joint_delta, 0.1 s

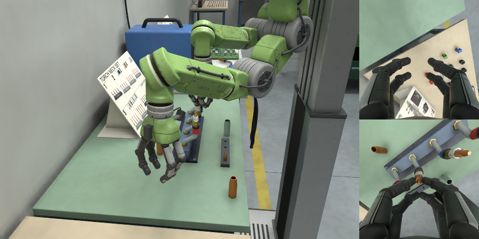R joints -47 -46 84 65 133 129 -58, 298 33 185, 0 -1 -100, -53 -85 0, 9, tips 18 -13 146, 18 13 146, -18 7 146, -18 -6 147. L joints 44 -16 57 71 126 138 52, 370 486 201, 4 7 -100, -86 50 0, 34, tips 18 25 147, 18 -25 146, -18 -25 146, -18 25 146. Torso joints 846. Base. Camera 230 1089 652, 13 -88 -45, -99 -13 -3

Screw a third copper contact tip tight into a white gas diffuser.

R499504493506502500526491t500504500i500494499m500495499r500505498 Lt500500500i500500500m500501500r500499500 B500500500
